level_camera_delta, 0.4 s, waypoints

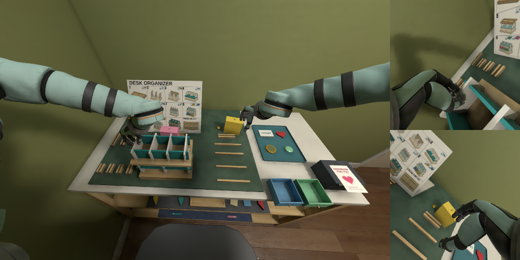R 210 394 401, -9 100 0, 4 0 100, 50, tips 13 8 105, 18 70 106, 3 70 106. L -231 406 309, -3 100 0, 99 3 -13, 1, tips 13 -31 104, 18 -45 105, 3 -44 105. Base. Camera 1414, 0 73 68, 100 0 0

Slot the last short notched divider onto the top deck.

R500500500t500500500i500500500m500500500 L500505501500499500499t502487495i499507497m502506497 B500500500
